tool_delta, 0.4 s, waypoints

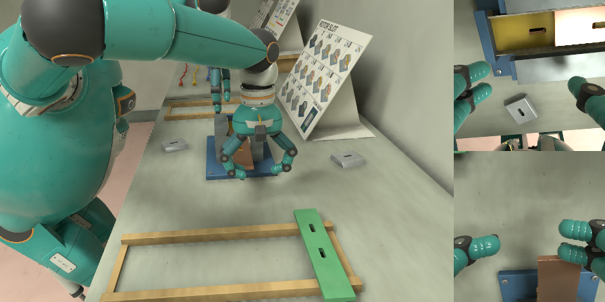R 43 342 607, 0 100 0, -100 0 -4, 48, tips 0 -33 129, 12 32 131, -12 32 131. L -30 269 857, 1 100 0, -12 0 -99, 72, tips 0 45 145, 12 -44 147, -12 -44 147. Base. Camera 401, -2 43 90, 100 5 0

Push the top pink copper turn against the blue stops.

R480500499500500500501t500500500i500500500 L488472500501500466501t500500500i500500500m500500500 B500500500
